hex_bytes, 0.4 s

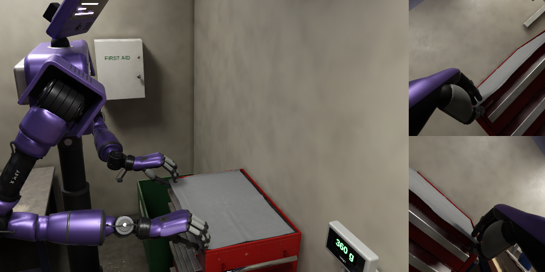R -11 971 1230, 65 76 6, 73 -64 23, 20, tips 27 59 218, 37 106 219, 7 105 219, -22 105 213, -48 108 191. L -180 972 1774, 61 77 16, -78 63 -3, 18, tips 26 -62 217, 37 -107 219, 7 -105 219, -22 -103 213, -48 -107 191. Camera 1049, 1 36 93, 100 -1 0

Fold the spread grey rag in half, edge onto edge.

7FC8037FB800800800E5F8008008008027F38018008008007F98028008008008008078047FF80D7F8808F5280978F7E28008387F28008267F3800817800803818800
